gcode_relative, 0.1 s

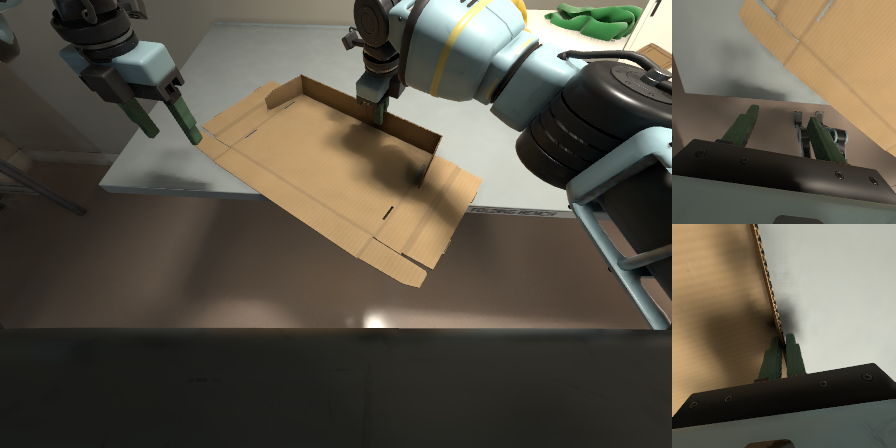R 696 -100 37, 18 -14 -97, 80 -56 22, 8. L 532 267 126, 0 0 -100, -20 -98 0, 68. Base. Head 0 60. Camera 211 0 387, 50 0 -87, 0 -100 0

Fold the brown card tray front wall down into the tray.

T1 G91 G1 X5.2 Y5.6 Z-1.0 A-0.7 B-1.2 C3.6 S0.0
T2 G91 G1 X11.1 Y-16.0 Z-3.5 A-0.1 B0.3 C-2.0 S90.4
